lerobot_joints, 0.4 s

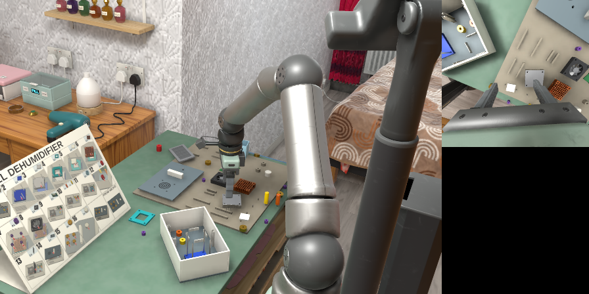R joints 60 39 19 98 -16 46 -66, 415 -390 113, 0 0 -100, 54 -84 0, 76. Torso joints 480. Base. Camera -114 744 921, 39 -79 -47, -88 -46 5
{"j1.pos": 59.9, "j2.pos": 39.3, "j3.pos": 18.8, "j4.pos": 97.7, "j5.pos": -16.4, "j6.pos": 46.0, "j7.pos": -66.4, "grip.pos": 69, "t1.pos": 479.7, "forward.pos": 0.0, "left.pos": 0.0, "turn_left.pos": 0.0}

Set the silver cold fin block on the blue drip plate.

{"j1.pos": 60.5, "j2.pos": 47.9, "j3.pos": 16.6, "j4.pos": 86.2, "j5.pos": -16.4, "j6.pos": 48.2, "j7.pos": -67.0, "grip.pos": 69, "t1.pos": 479.7, "forward.pos": 0.0, "left.pos": 0.0, "turn_left.pos": 0.0}
